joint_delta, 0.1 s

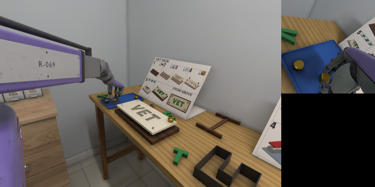R joints -46 78 138 -21 -46 36, 571 487 50, 0 0 -100, 94 34 0, 19, tips 15 29 121, 23 63 123, 6 63 122, -8 29 68, -16 31 59. Torso joints 701. Base. Camera 186 -230 391, 59 73 -36, 78 -62 2

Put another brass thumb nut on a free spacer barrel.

R523503493581533356485t501514496i499491498m500492498r500500496l500500498
